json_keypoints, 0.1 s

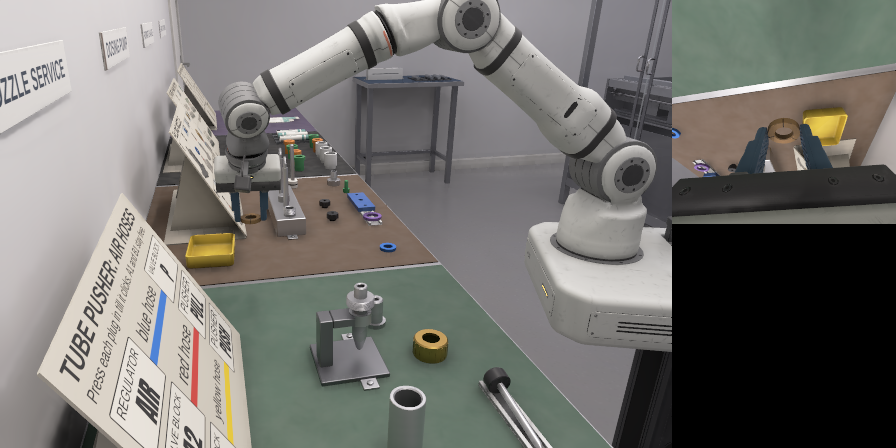R 716 111 157, 12 -37 -92, 96 30 0, 37. Base. Camera 425 1010 508, 13 -92 -37, -99 -14 0
{"arm": {"points": [702.4, 155.1, 267.8, 689.4, 102.6, 157.0, 743.5, 119.3, 157.2]}, "base": [0.0, 0.0, 0.000]}

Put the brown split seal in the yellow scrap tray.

{"arm": {"points": [737.6, 119.1, 251.7, 746.2, 71.9, 141.3, 764.8, 79.2, 141.4]}}
